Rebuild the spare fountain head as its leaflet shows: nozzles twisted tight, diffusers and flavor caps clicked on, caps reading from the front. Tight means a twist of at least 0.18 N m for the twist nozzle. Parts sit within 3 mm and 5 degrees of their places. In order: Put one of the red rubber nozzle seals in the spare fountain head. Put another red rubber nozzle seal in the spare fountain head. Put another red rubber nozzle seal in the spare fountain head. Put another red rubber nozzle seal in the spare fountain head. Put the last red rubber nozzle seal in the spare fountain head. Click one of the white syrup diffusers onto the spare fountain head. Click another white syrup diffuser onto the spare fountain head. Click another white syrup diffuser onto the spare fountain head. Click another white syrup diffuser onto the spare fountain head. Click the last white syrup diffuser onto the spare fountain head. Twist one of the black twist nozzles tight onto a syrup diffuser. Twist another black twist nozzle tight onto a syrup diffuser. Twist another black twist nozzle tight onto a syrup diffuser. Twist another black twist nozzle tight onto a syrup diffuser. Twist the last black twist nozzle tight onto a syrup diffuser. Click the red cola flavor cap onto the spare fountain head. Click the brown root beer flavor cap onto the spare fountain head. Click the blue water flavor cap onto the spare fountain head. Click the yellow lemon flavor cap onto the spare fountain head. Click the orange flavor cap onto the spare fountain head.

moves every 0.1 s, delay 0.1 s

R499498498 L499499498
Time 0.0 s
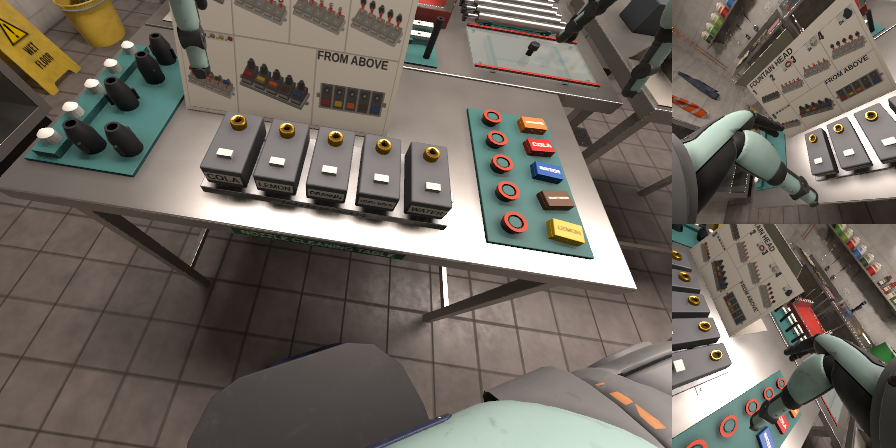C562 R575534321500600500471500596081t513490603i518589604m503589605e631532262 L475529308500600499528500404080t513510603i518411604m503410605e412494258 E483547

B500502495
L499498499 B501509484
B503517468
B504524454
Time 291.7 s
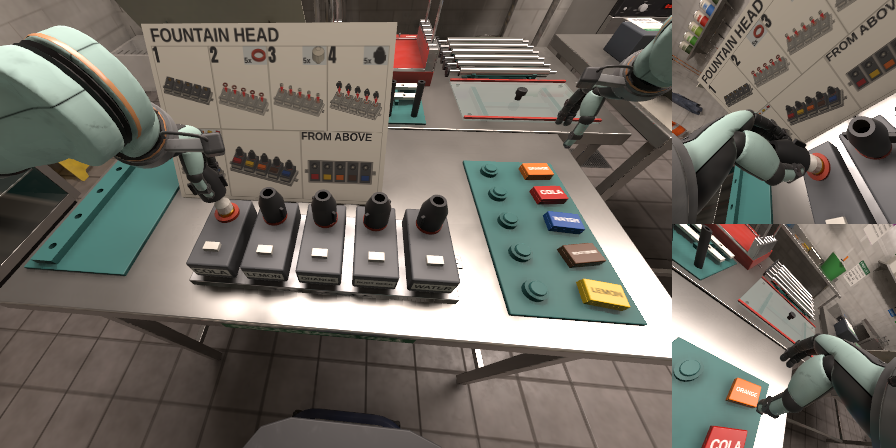C554 R604571354500600500534500594059t513503605i518575605m504575605e620530260 L452567319500600500520500402031t513483605i518441605m503439605e386536276 E505537

L500503499t500491498m500504499
L500502499t501486498i499508499m501505499
Lt501479495i500512497m501508498
Lt501477494i500514496m501509497
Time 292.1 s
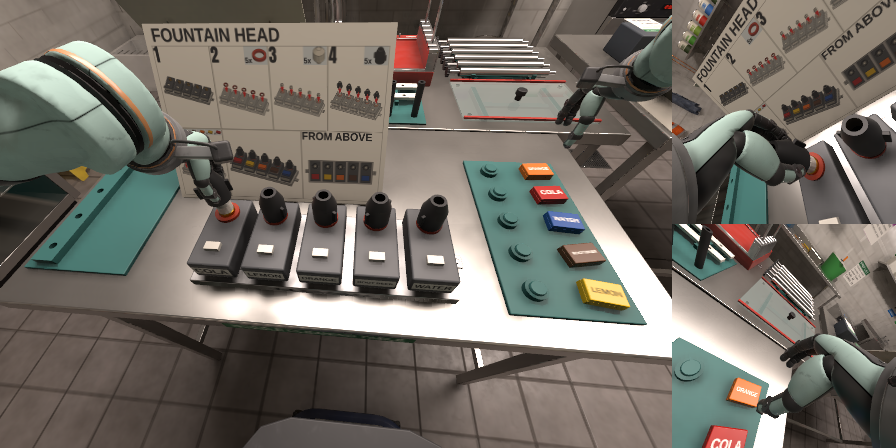C554 R605571354500600500534500594059t513503605i518575605m504575605e620530260 L453569319500600500520500402031t513483604i517440606m503438605e386537276 E505537

Lt501479494i500513496
Lt501482496i499511498m500508498
Lt501484496i499509498m500507498
hold
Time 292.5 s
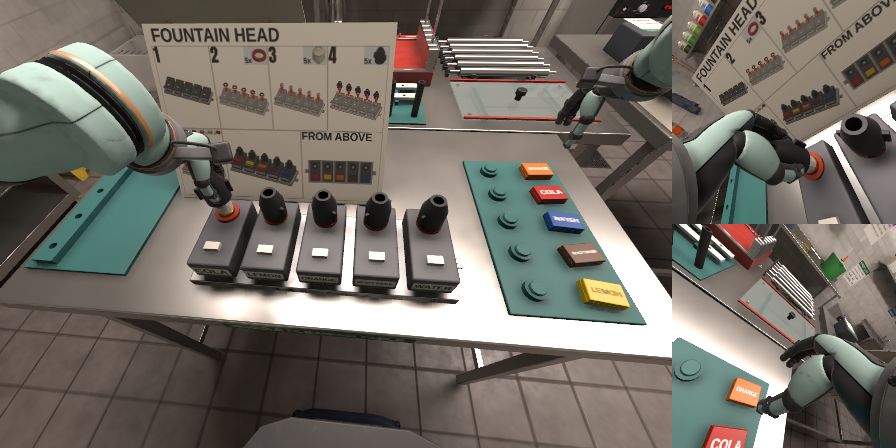C554 R605571354500600500534500594059t513503605i518575605m504575605e620530260 L453569319500600500520500402031t513483605i518441605m503439605e386537276 E505537

Lt501486497i499508498m501506498
L499498500t501488497i499507498
Lt501488498m501505499
hold
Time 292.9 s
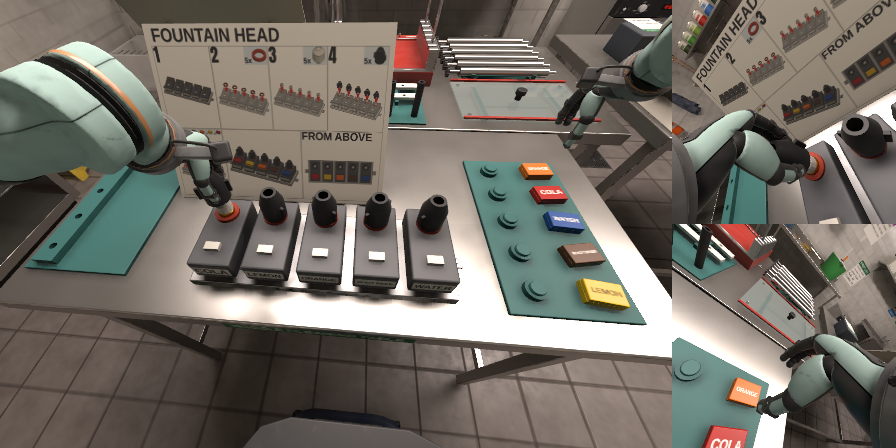C554 R605571354500600500534500594059t513503605i518575605m504575605e620530260 L452569319500600500520500402031t513484604i518441605m504439605e386537276 E505537

Lt501481496i500510498m500507498
Lt501477494i499513497m500508497
L500500499
L500501499t501480495i499512497
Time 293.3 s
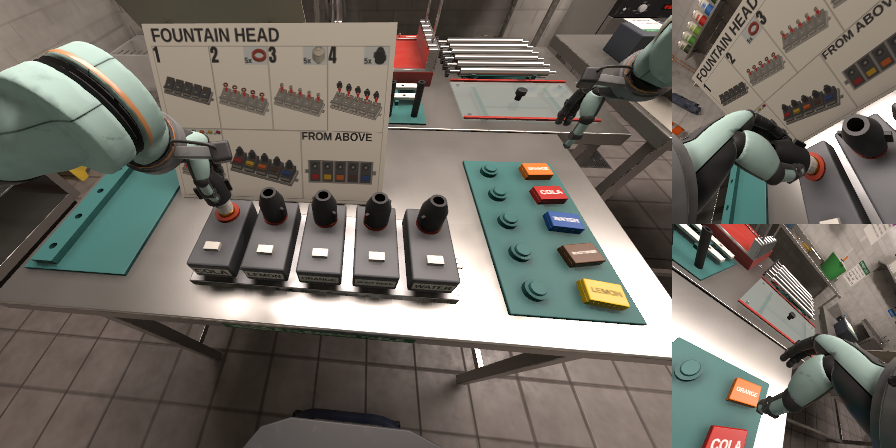C554 R605571354500600500534500594059t513503605i518575605m504575605e620530260 L452569319500600500520500402030t513483604i517441605m503439605e386537276 E505537

L500503499t501482496i500511497m500507498
L500505499t501483496i500510497
L500507499t501484497i500509498
L500507499t501485497i499508498m501506498
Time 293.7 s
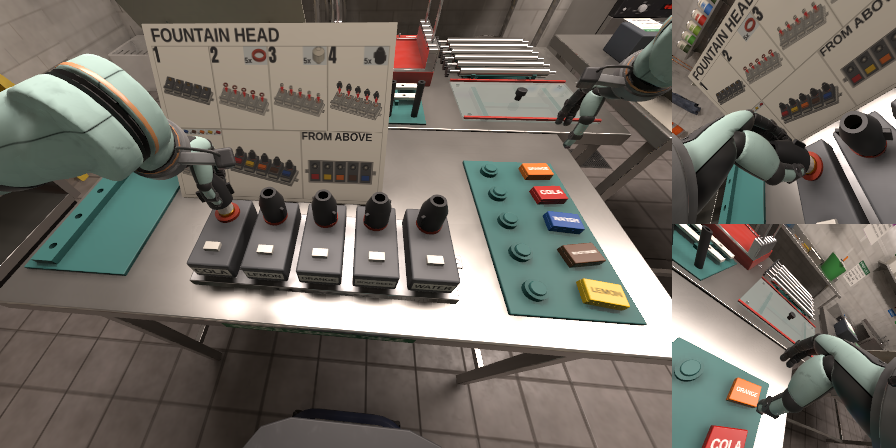C554 R605571354500600500534500594059t513503605i518575605m504575605e620530260 L453572319500600500520500402031t513483605i518441605m503439605e385538276 E505537

L500506499
L500505498
L500505499
L500505499t501483496i500509498
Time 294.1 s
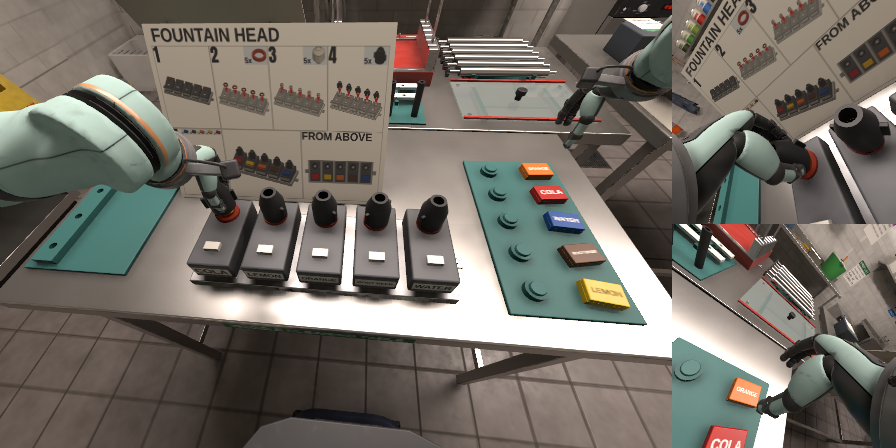C554 R605571354500600500534500594059t513503605i518575605m504575605e620530260 L453575319500600500520500402031t513483605i518441605m503439605e385540276 E505537

L499504499
L499504499
L500503499t500483496
Lt499481496i499510498m500506499
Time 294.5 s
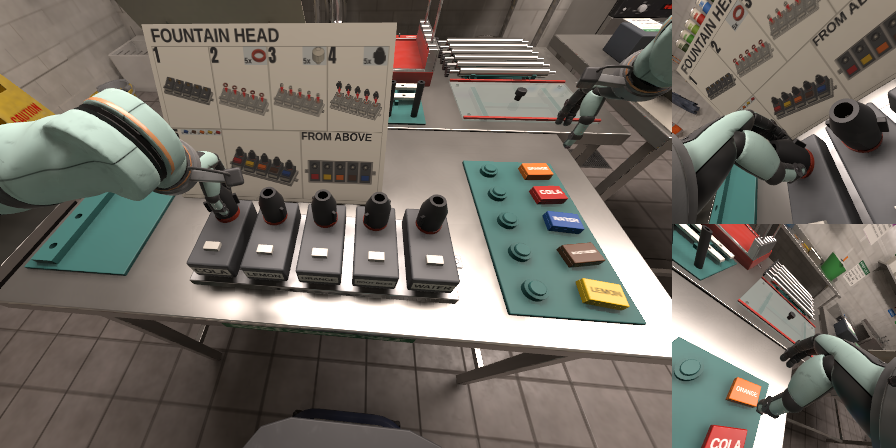C554 R604571354500600500534500594059t513503605i518575605m504575605e619530261 L453577319500600500520500402031t514483605i518441605m504439605e385541276 E505537

L499501500500505500500t500480495i499511498m500507499
L499501499500515500500t500479494i499512497m500508498
L499502498500526500500t500480495i499511497
L499502498500537500500t500482496i500510498m501506499
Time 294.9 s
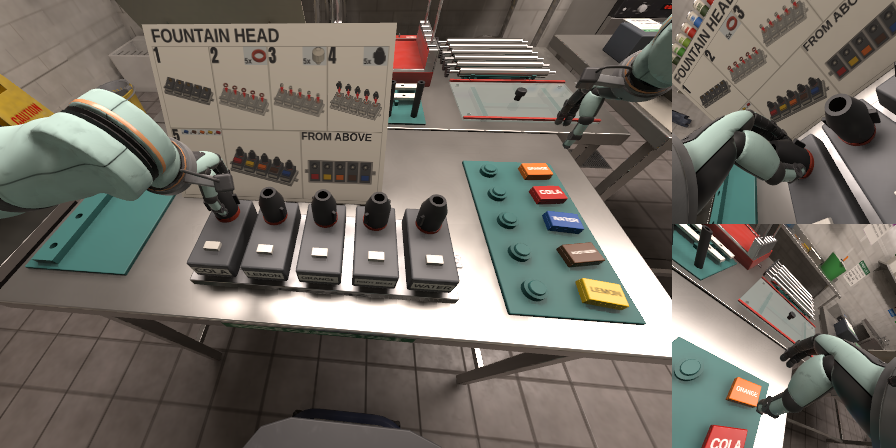C554 R604572354500600500534500594059t513503605i518575605m504575605e619530261 L453577319500600500499500400030t514483605i518441605m503439605e381544272 E505537

L498502498500543500500t499484497i500508498
L498501498500545500500t499485497e486515479
L498502499500545500500t499486497i499508498m500505499
L498502499500544499500t499487497i499507498
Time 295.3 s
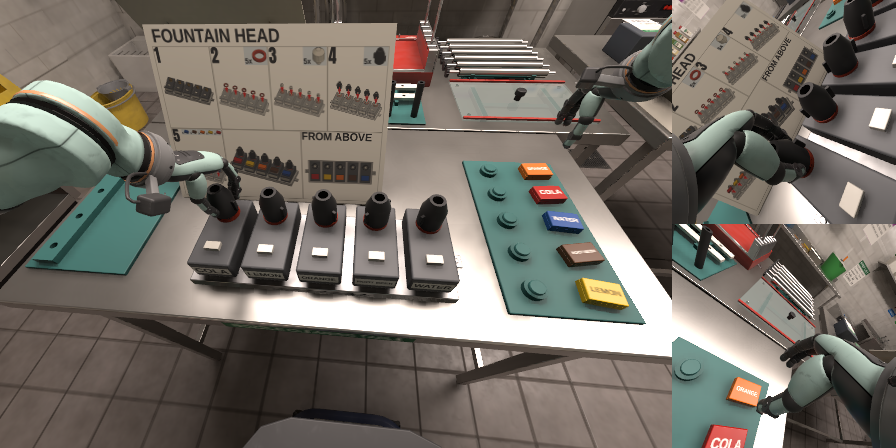C554 R605572354500600500534500594059t513503605i518575605m504575605e620530261 L453577318500600500437499422031t514484605i518441605m504439605e376549264 E505537

L498501499500544499500
L498502500500545500500t498485497i499508498e510522513
L498502500500545500500t499480495i500511497m501507498
L498502500500544500500t498476493i500514496m501508497
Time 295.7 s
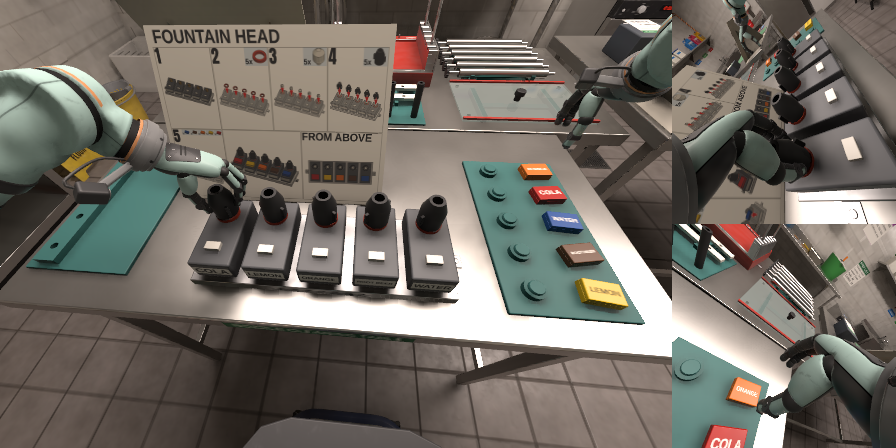C554 R605572354500600500534500594059t513503605i518575605m504575605e620530261 L452578318500600500402500478031t515483604i518441605m503439605e379556268 E505537

L498501500500540500500t498475492
L498501500500533500500t498476493m500509498
L499501500500521500500i498514496
L500500500500509500500
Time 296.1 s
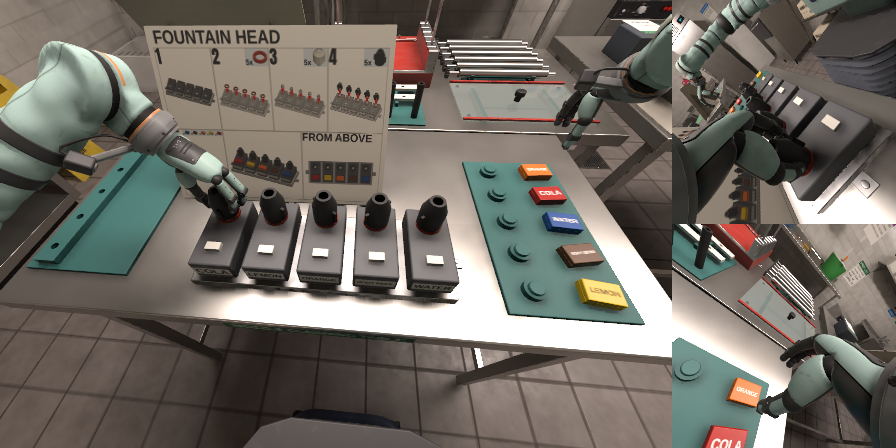C554 R605572354500600500534500594059t513503605i518575605m504575605e620530261 L452578318501600500403501525030t515483604i519441605m504439605e385558275 E505537

Lt498479494i499513497
Lt497481496i500511498m501508498
Lt497484496i500510498m501507498
Lt498492499i499505499m500504499
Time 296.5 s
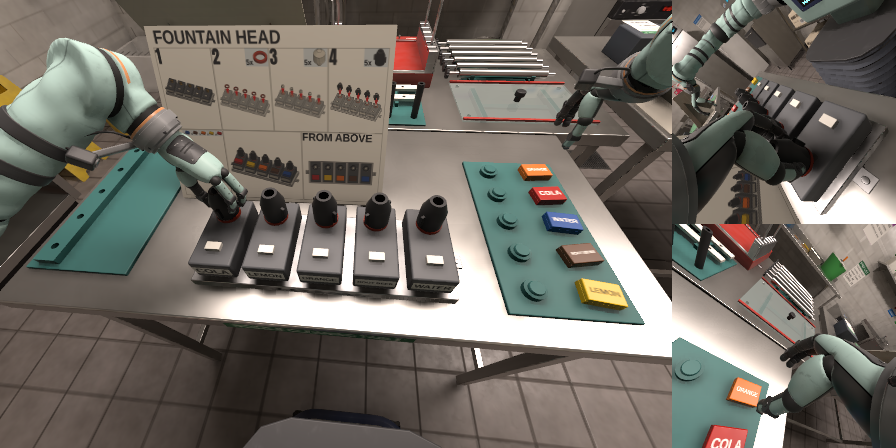C554 R605572354500600500534500594059t513503605i518575605m504575605e620530261 L452578318501600500404501527030t515483605i518441605m504439605e385558276 E505537

Lt500499500i499500500m499500500
L500500500t500501500i499499500m499499500
Li500498500m500498500
Lt500501500i500498500m500498500
Lt500502500i500498500m500497500
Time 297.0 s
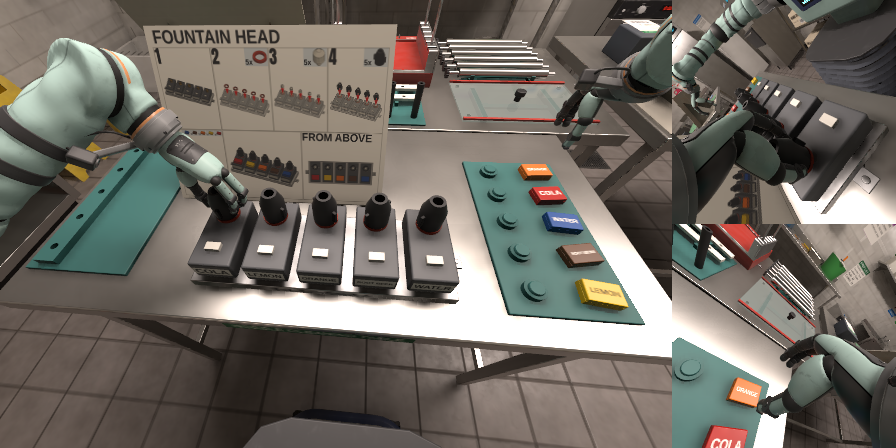C554 R605572354500600500534500594059t513503605i518575605m504575605e620530260 L452578318501600499404501527035t515485605i518438605m503437605e385558275 E505537

L500498499500496500500t499508500i500491500m500492500
L500498500500489500500t498514500i500485500m500487500
L500498500500480500500
L499499500500472500500t499507500e489502486
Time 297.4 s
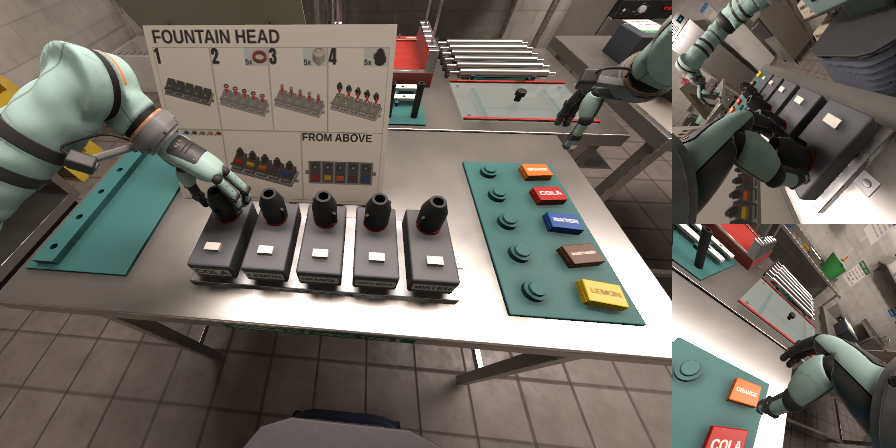C554 R605572354500600500534500594059t513503605i518575605m504575605e620530260 L452578318500600499401500511058t514496605i518425606m503426606e383557272 E505537

L499499500501468500500
L500498500501467500500t499500500
L500498500500470500500
L500498499500476499500
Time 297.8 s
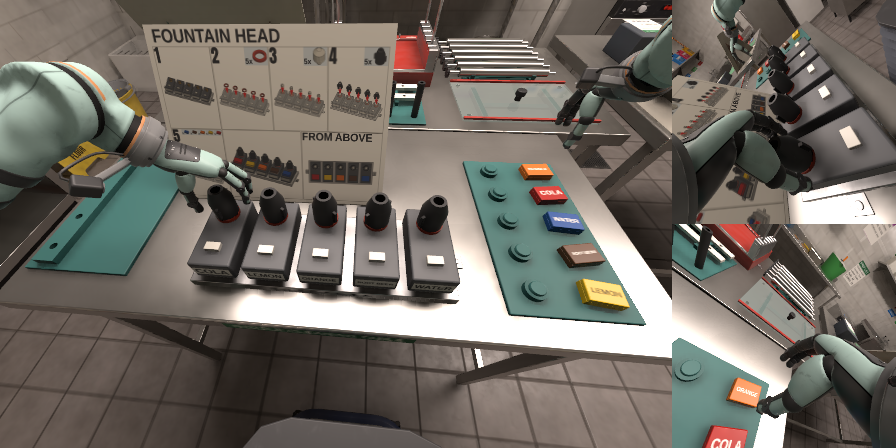C554 R605572354500600500534500594059t513503605i518575605m504575605e620530260 L452578319500600500407500463063t513498605i518423605m503423605e378554265 E505537

L500498499500484499500
hold
hold
hold
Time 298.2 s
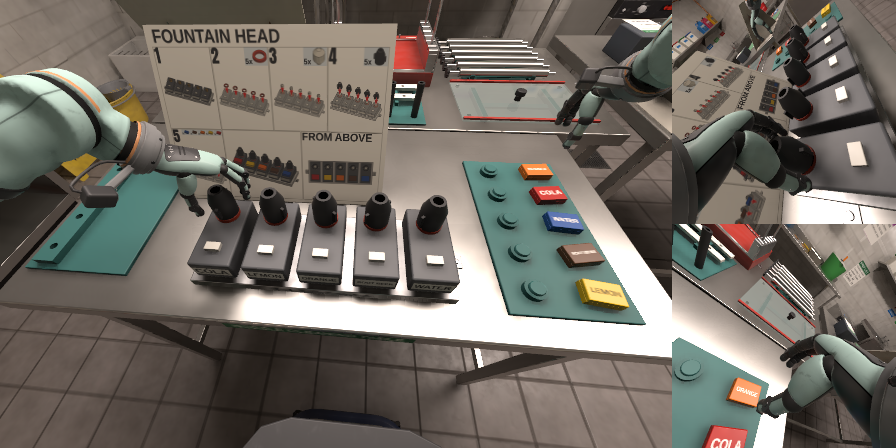C554 R605572354500600500534500594059t513503605i518575605m504575605e620530260 L452578319501600500413500450063t513498605i518423605m503423605e376552264 E505537

L499500499t500496500i500505500m500506500
Lt500491500i500511500m500511500
Lt500490500i500511500m500512500
Lt500490500i500511500m500512500
Lt500491500i500505500m500505500
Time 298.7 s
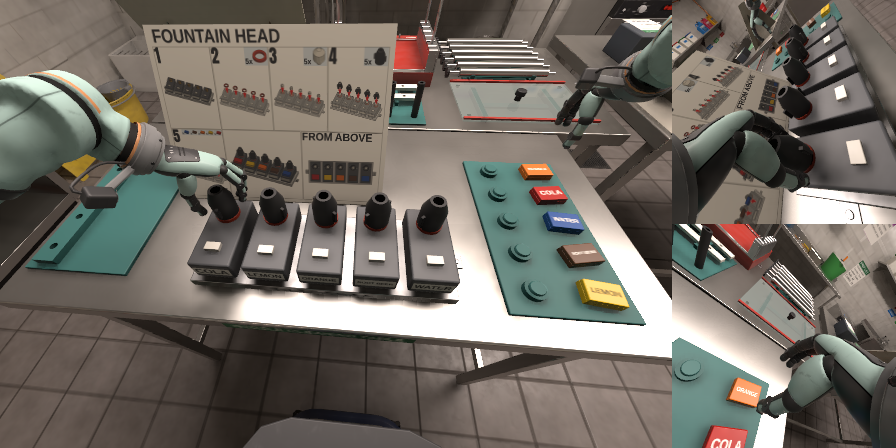C554 R605572354500600500534500594059t513503605i518575605m504575605e620530260 L452578319501600500413500450044t513490605i518433606m503434606e376552263 E505537

L500499499500501500500t500492500i500505500m500505500
L500499499500507500500t500497500i500501500
L500499499501516500500t500494499i500506499m500503499
L500499499501525500500t502478494i499516496m501508497
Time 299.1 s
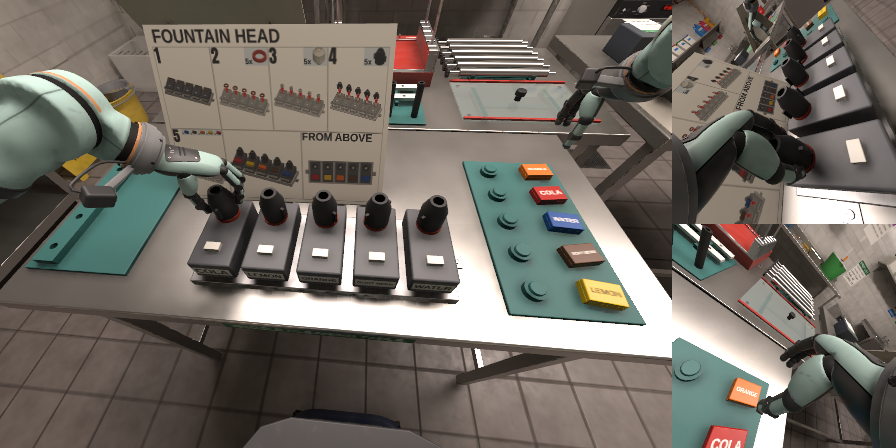C554 R605572354500600500534500594059t513503605i518575605m504575605e620530260 L452578319501600500409500458035t513485605i518436606m503439606e377554265 E505537

L500499499500530500500t503464486i499525492m501513495
L500499498500533501500t504462484i499526491m501513495
L500499498500533501500t503464485i499527491m500514495
L500498498500527500500t503467487i499525492m500514496
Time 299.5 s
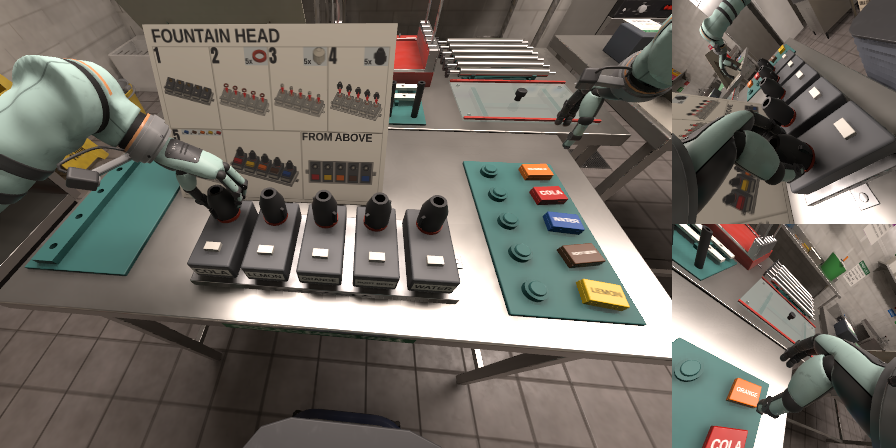C554 R605572354500600500534500594059t513503605i518575605m504575605e620530260 L452578319500600500400500503031t512482604i518438605m503439605e383557272 E505537

L500498498500520500500t503473490i499521494m501511497
L500498499500511500500t502479494i500517496m501508498
Lt502485496i500512497m501506498
Lt501489498i500510499m501505499
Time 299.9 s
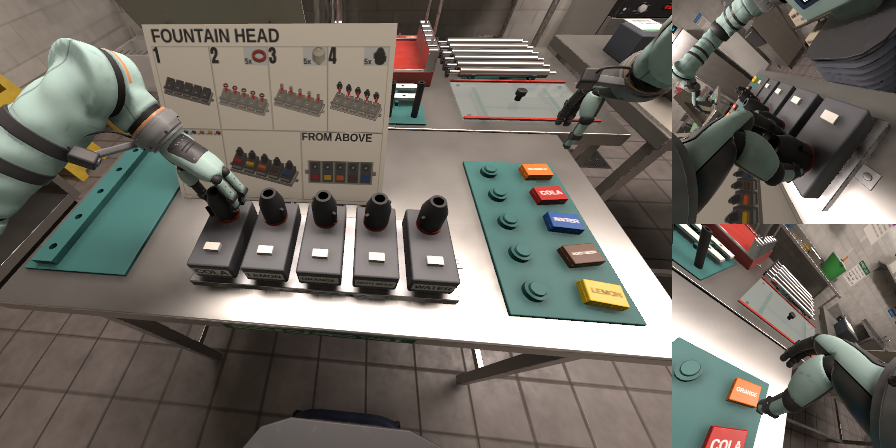C554 R605572354500600500534500594059t513503605i518575605m504575605e620530260 L452578319501600500404501528031t513483604i518438605m503440605e386557275 E505537

Lt500492498i500508499m501504499
Lt500494499i500505499m500503499
Lt500498500i500502500m500501500
L499498498500500501500t500499500i500499500m499500500
Lt500501500i500499500m500499500
Li500498500m500498500
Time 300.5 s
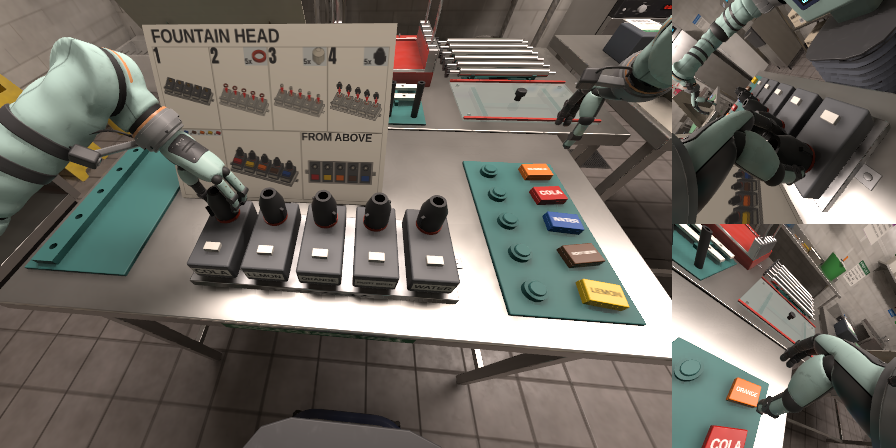C554 R605572354500600500534500594059t513503605i518575605m504575605e620530260 L452578319500600500404500528035t512485605i518436606m503439606e386557276 E505537

Lt500502500i500498500m500497500
L500498499500499500500t500506500i500494500m500494500
L500498499500490500500t500510500i500490500m501488500e498504497
L500498499500479500500t500513500i500487500m501487500
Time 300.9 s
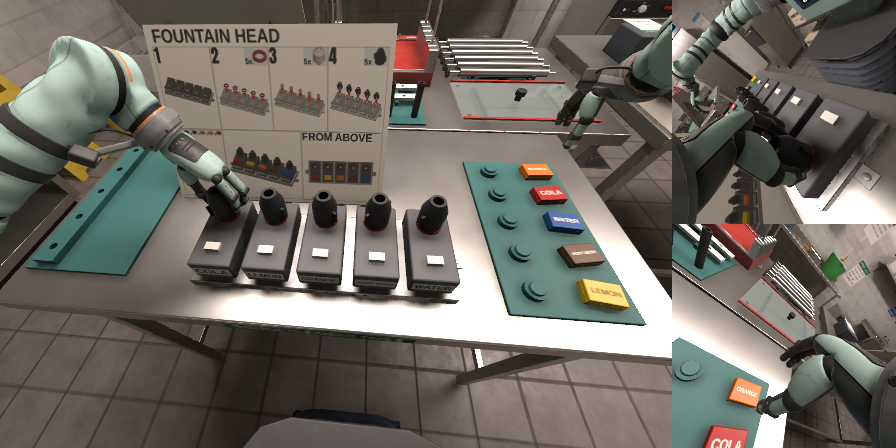C554 R605572354500600500534500594059t513503605i518575605m504575605e620530260 L452578319500600499402500521046t512490605i518430606m503432606e385557275 E505537

L499499499500468500500t500509500i500492500
L499499499501460499500
L499498498501457499500
L500498498500457500500e488486483
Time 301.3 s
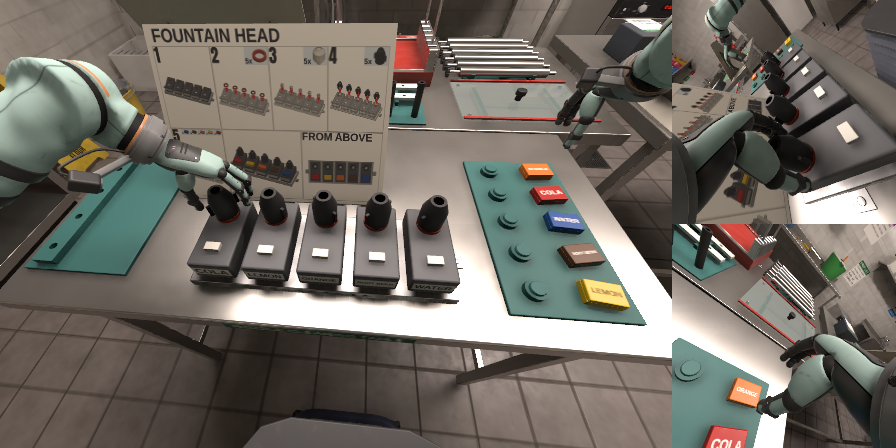C554 R605571354500600500534500594059t513503605i518575605m504575605e620530260 L452578319500600500406500465063t512499605i518422606m503423606e378553265 E505537

L500498499500456500500
L500499499501456499500
L500499499501457499500
L501498499500456500500
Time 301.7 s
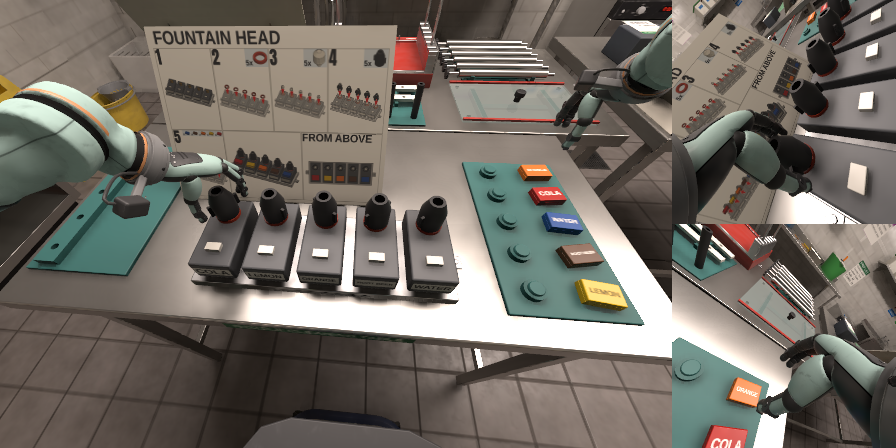C554 R605572354500600500534500594059t513503605i518575605m504575605e620530261 L452579319500600500448500415063t512499605i518422606m503423606e376546263 E505537

L500498499500456500500
L500498499501458500500
L500498499501464500500
L501498499500473500500
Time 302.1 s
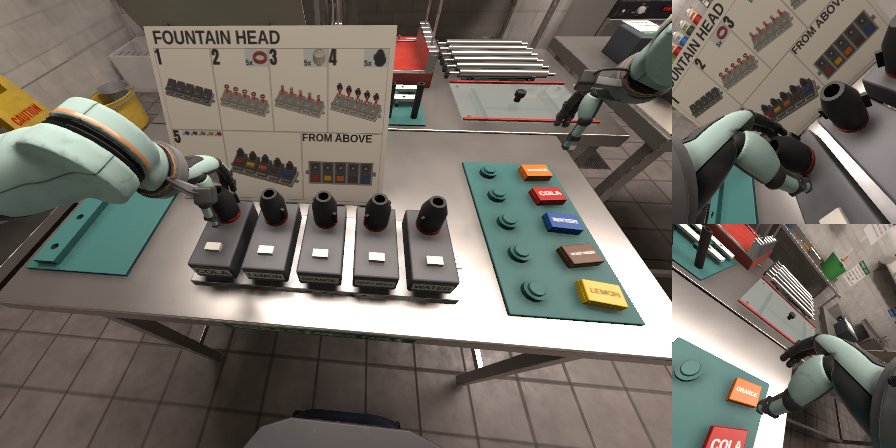C554 R605572354500600500534500594059t513503605i518575605m504575605e620530260 L452578319500600501507501400063t512499605i518422606m503423606e382542272 E505537

L500498498500485500500
hold
hold
hold
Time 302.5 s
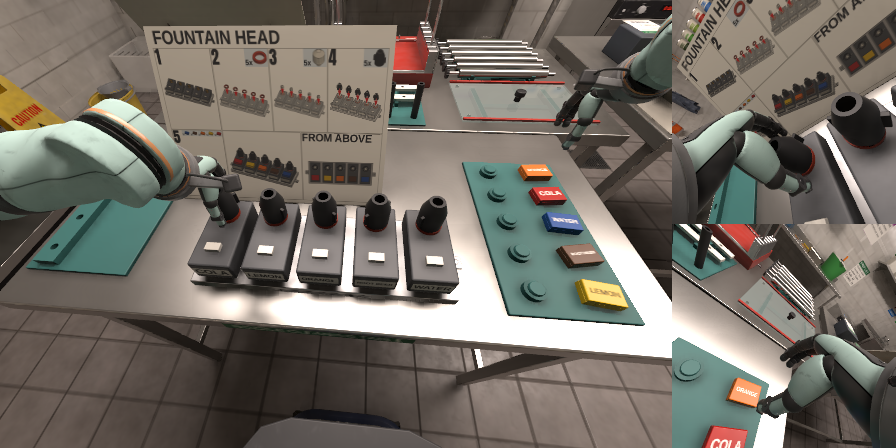C554 R605572354500600500534500594059t513503605i518575605m504575605e620530260 L452578319500600501520501402063t512499605i518422606m503423606e384541275 E505537

L500499499t500498500m500502500
L500500499t500492500i500506500m500508500
Lt500488500i500510500m500512500
L500499499t500489500m500512500
Lt500489500i500509500m500511500
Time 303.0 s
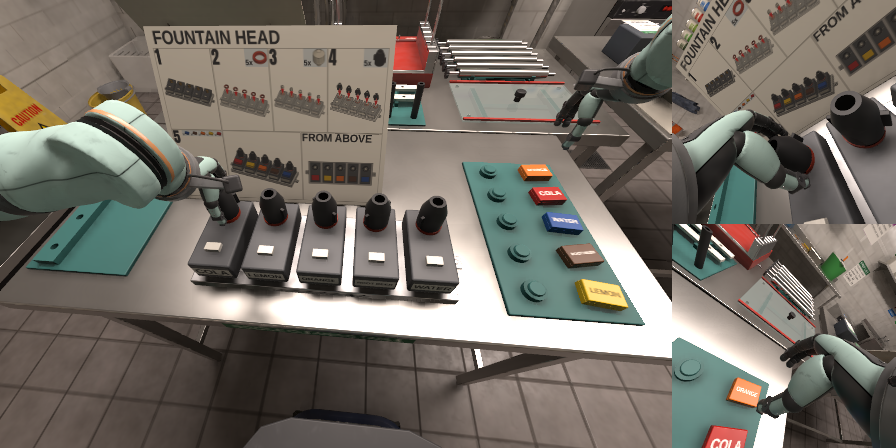C554 R605572354500600500534500594059t513503605i518575605m504575605e620530260 L452579319500600501520501402048t512491605i518429606m504431606e384541275 E505537

L500498499500501500500t500492500i500510500m500506500
L500498499500509500500t500498500i500505500m500504500
L500499499500518500500t501501499i500502499m500502499e492511490
L500499499500527500500t501485497i499509498m500507498
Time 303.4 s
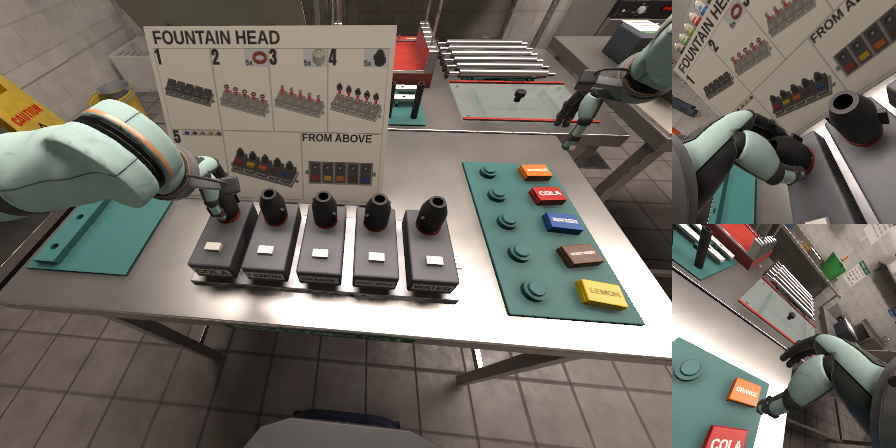C554 R605572354500600500534500594059t513503605i518575605m504575605e620530260 L452579319500600501511501401035t512486605i518437606m503438606e382543272 E505537

L499499499500535500500t503469490i499520494m500512496
L499498499500538500500t504460483i499526491m501515494
L500498499500537500500
L500498499501531499500t503463485m501515495e496509491
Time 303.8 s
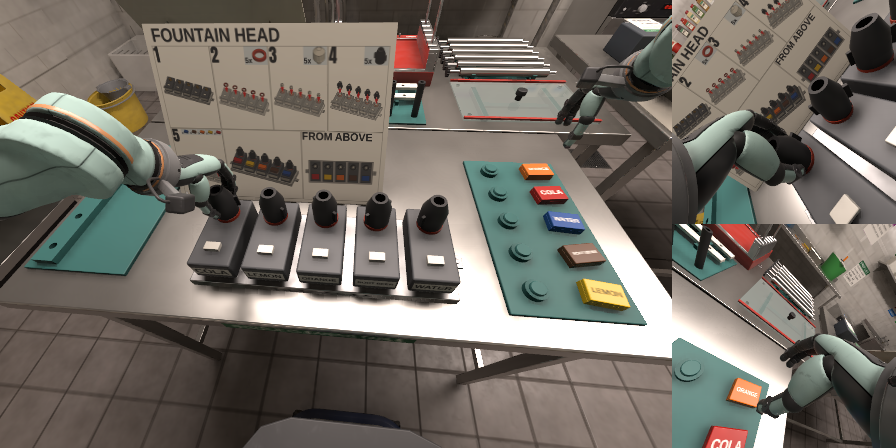C554 R605571354500600500534500594059t513503605i518575605m504575605e620530260 L452578319500600500460500408030t514483604i518439605m503440605e376545263 E505537

L500498499501523499500t500467488i500523493m501513496
L501498498500513500500t495474492i500519495m501510497
Lt491481495i500514497m501507498
Lt488486497i500511498m501505499
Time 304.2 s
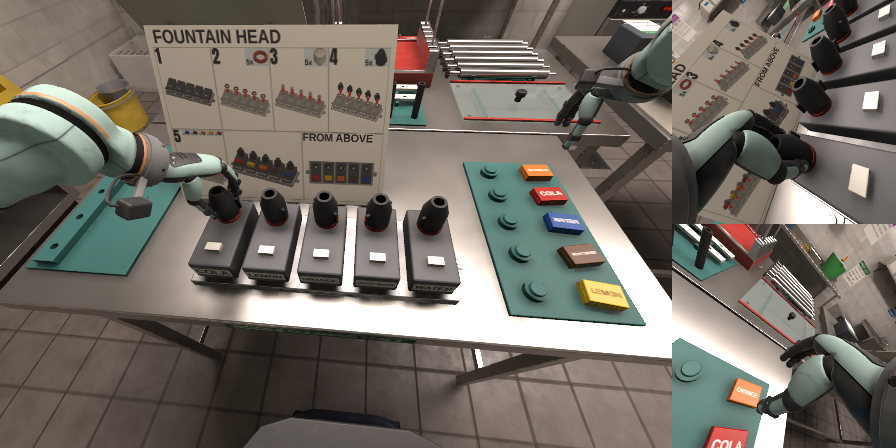C554 R605572354500600500534500594059t513503605i518575605m504575605e620530260 L452579319501600500436501423030t520483604i517438605m503442605e375547261 E505537

Lt488490498i501508499m501503499
R500498497500498500500t500497500i500504500m500504500 Lt491494499i502506499m501502499
R500500493500490500500t500495500i500505500m500505500 L501498498t492495499i502505499
R500503489500480500500 Lt494495499i501505499
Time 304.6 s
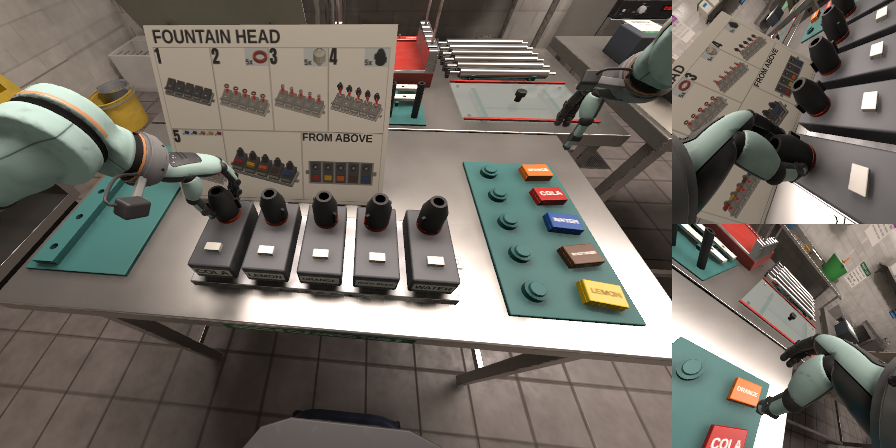C554 R605572353500600500528500596064t513501605i518578606m504578605e621530259 L452579319501600500437501423032t516485605i518437606m503442605e375547261 E505537

R500503488500473500500 Lt493490498i500507499
R500503489500470500500 Lt493484497i500512498m501505499
R500503489500468501500 Lt495476493i500517496m502508497
R500503490500468501500 Lt495474492i500518495m502509497
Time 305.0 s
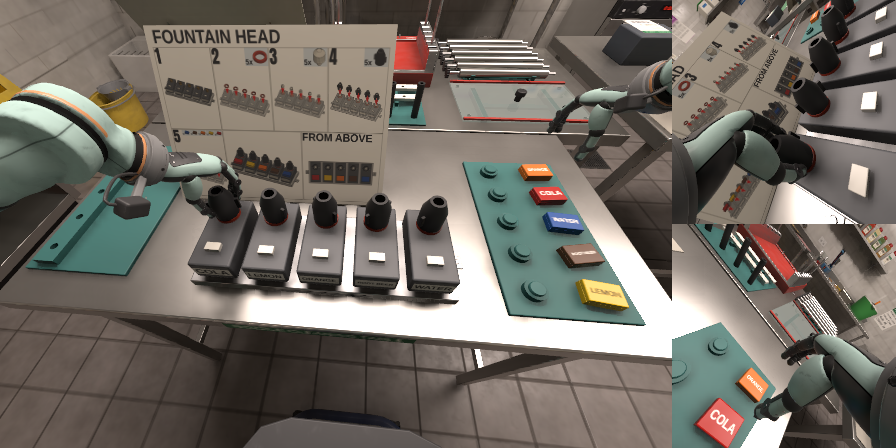C554 R604574349501600500484500599069t513498605i518580606m504580605e625533254 L452579319501600500436501423032t515484605i518438606m502441606e375547261 E505537

R500503490500468501500 Lt495477493i499516496m502508497
R500503490500468500500 Lt494480495i499514497m501507498
R500504490500468500500 Lt493482495i499512497
R500504489500469501500 Lt492484496i499511498m501506498
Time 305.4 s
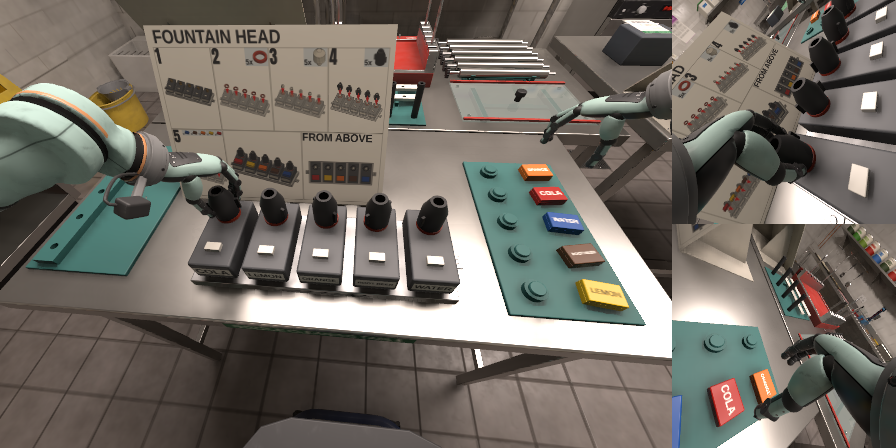C554 R604576345501600500440500580069t513498605i518580606m504580605e625538255 L452579319501600500436501423032t515484605i519438606m503441606e375547261 E505537

R500504489500469500500 Lt493487497i499509498m502505498
R500504490500468500500 Lt494489498i499508499m502504499
R499505491499468500500 Lt494490498i500507499
R499504491499468499500 Lt494487497i500508498m501505498
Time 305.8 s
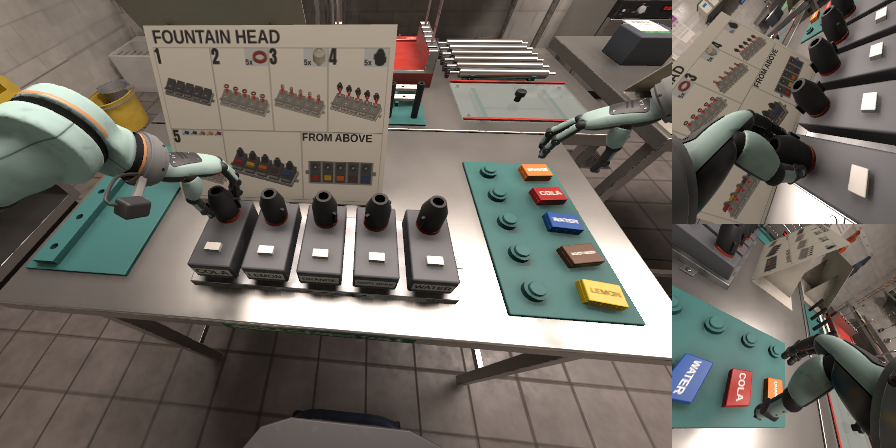C554 R604578341499600501409499542069t513498605i518580606m504580605e621542261 L452579319501600500436500423033t514485605i518438606m504440606e375547262 E505537

R499505490499468499500e479514527 Lt494485497i500509498m501506498
R498506491500470499500e478517526
R499509492499479499500e483513518 Lt496481495i499511497m501508497
R499510492499489499500e492507509 Lt496478494i499513497m500509497
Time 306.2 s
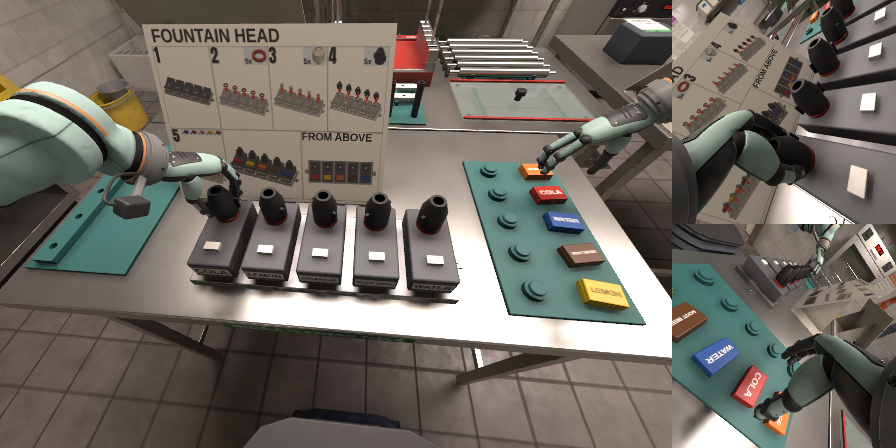C554 R604581337499600501400499502069t513498605i518580606m504580605e614548269 L452578319500600500436500423033t513485605i519439605m504440606e375547261 E505537

R499508494499495499500
R499504497 Lt496476493i499514497m500509497
R499502499 Lt496477494
R499501499 Lt496478494i499513497
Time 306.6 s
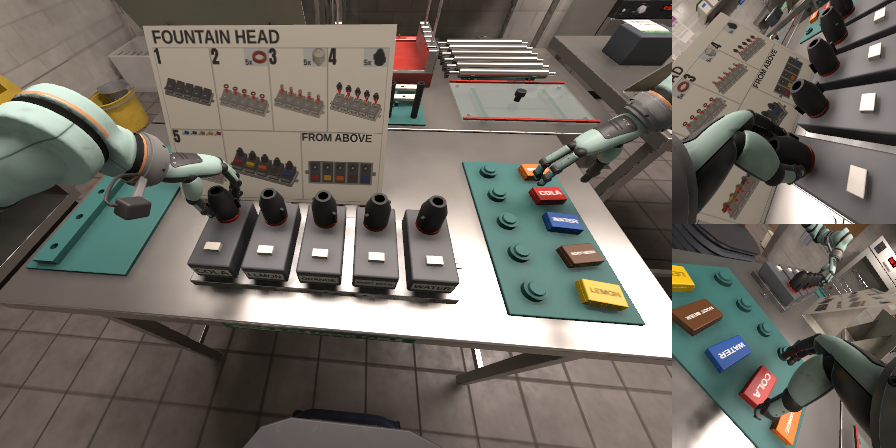C554 R604585337500600500400500497069t513498605i518580606m504580605e614549270 L452579319501600500436500423032t513484605i518439605m503440606e375547262 E505537

Lt496479494
Lt495481495i499511497
Lt495483496i500510498m501508498
Lt495484496
Li500509498
Lm501507498
R499498498 Lt495485496
R498498498 Lt495483496m501508498
Lt495481496i499510498
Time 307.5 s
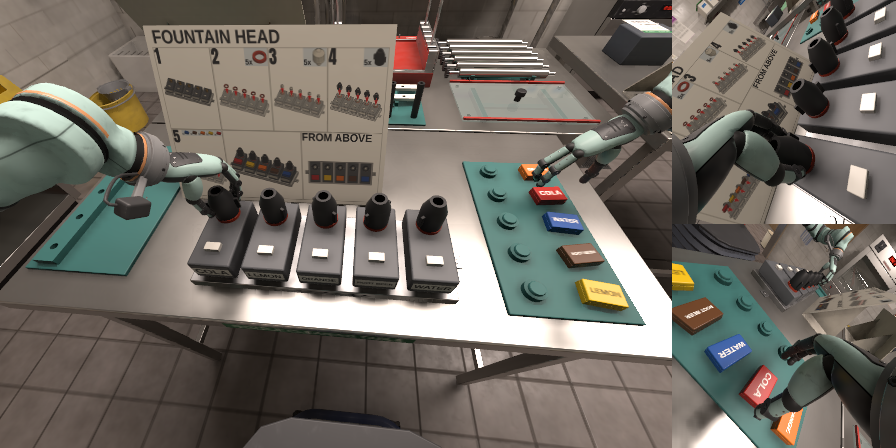C554 R603585337500600500400500497069t513498605i518580606m504580605e614549269 L452579319500600500436500423033t513485604i519439605m504440606e375547262 E505537

Lt496478494i499512497m500509497
Li499513497
Lt495479494i499512497
R500503498 Lt497489498i499506499m501505499
R501511499500501500500 L499497499500501500500t500501500i500500501m501500500
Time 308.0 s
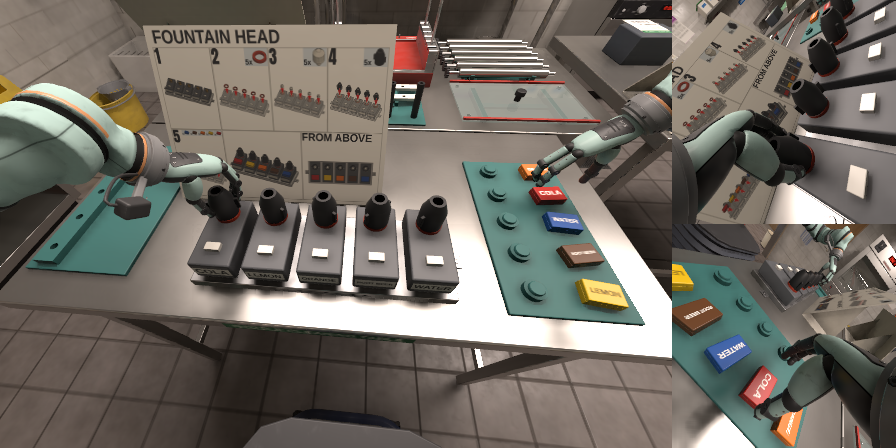C554 R603586337500600500400500497069t513498605i518580606m504580605e614550269 L452579319501600500436500423032t513485604i518439605m503440606e375547262 E505537

R501516499 Li500499500m501499500
R499515499 Lt500502500i500499500m500498500
R499512498 L500494498t499502500i500498499m500498500
R499507498 L500487498t499502500i500497500m500497500
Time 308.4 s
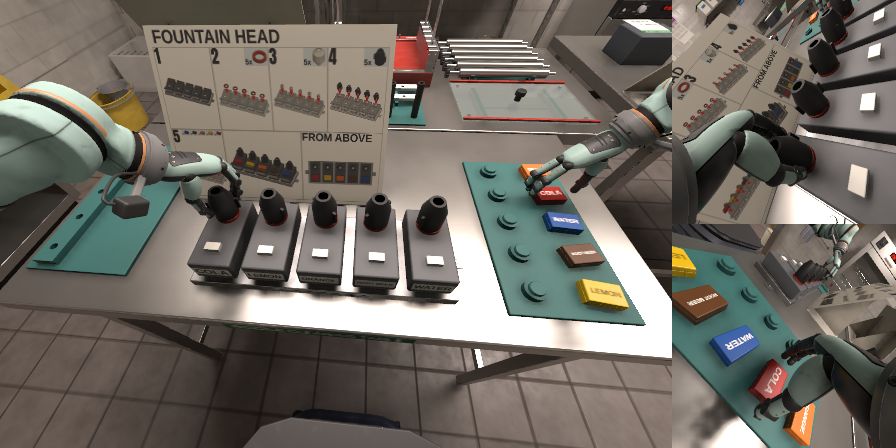C554 R604593337500600500400500498069t513498605i518580606m504580605e614553269 L452578319500600500436500423037t513487605i519436606m504438606e375547262 E505537

R500503498 L500479499t499507500i500492500m500491500
L500472499t500512500i500488500m500486499
L500473499t500510500i499489500
L500481499
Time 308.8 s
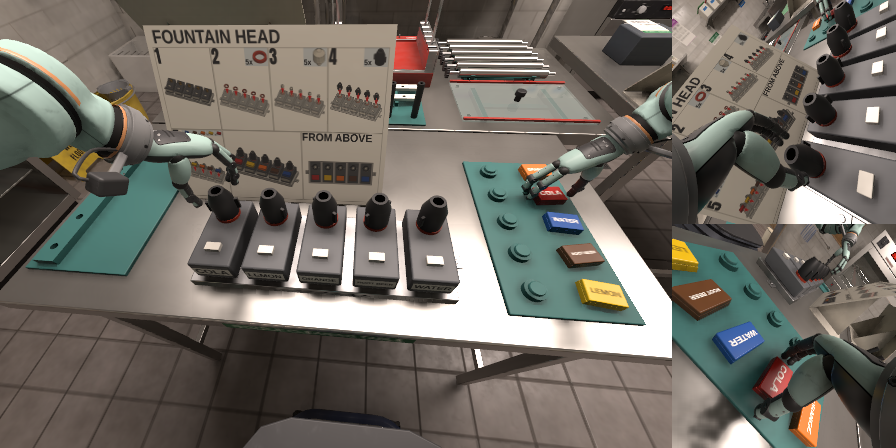C554 R604594337500600500400500498069t513498605i518580606m504580605e614554269 L452568319500600500436500424058t513497605i518426606m504426606e376542263 E505537

R499498499 L499489499
L499494499
hold
hold
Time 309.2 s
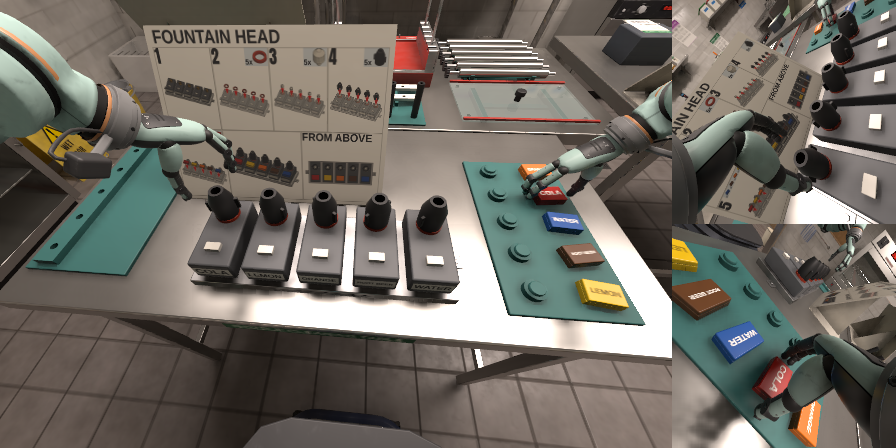C554 R604594337500600500400500498069t513498605i518580606m504580605e614554269 L452565319500600500436500424063t513499605i518423606m504423605e376541263 E505537

hold
R500499498t500504500i500495500m500495500 L490498502
Rt500510500i500489500m500489500 L479498505
Rt500511500i500489500m500488500 L468497508
Rt500510500i500490500m500490500 L458496510e491495480
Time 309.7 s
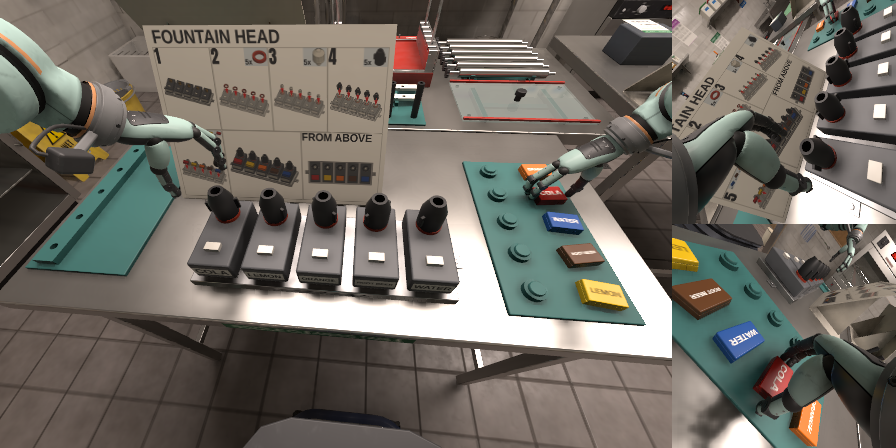C554 R604594337500600500400500498053t513506605i518571606m504571605e614554269 L444564321501600500435500424063t513499605i518423606m504423605e373538257 E505537

Rt500503500i500496500 L454496512
R499499499t500505500i500496500m500498500 L453497512
Rt501523497i499487498m500493498 L453496512
R499497498t503539490i499477495m500488497 L454496511
